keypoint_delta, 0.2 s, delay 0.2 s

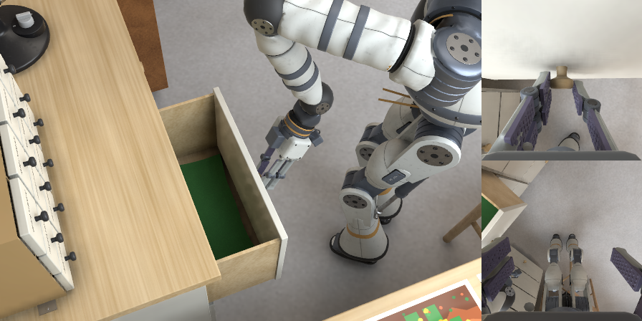R 32 777 911, 0 100 0, 40 0 91, 120. L 51 1073 607, -43 85 -30, -37 14 92, 29. Camera 1739, 0 86 52, 100 0 0

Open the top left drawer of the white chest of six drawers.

R500501501499499495503499503 L577499531507501491499503509
